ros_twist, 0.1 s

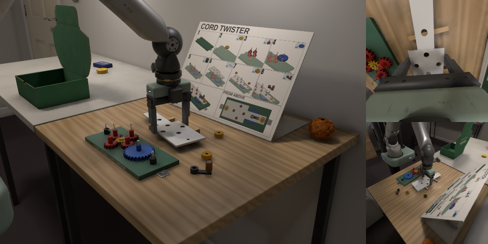R 559 -50 27, 0 0 -100, 99 -15 0, 87. Camera 49 -727 383, 59 72 -38, 77 -64 -2

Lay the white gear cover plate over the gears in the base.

twist: {linear: {x: 0.000, y: 0.000, z: 0.040}, angular: {x: 0.00, y: 0.00, z: 0.00}}
gripper: {position: 0.077}
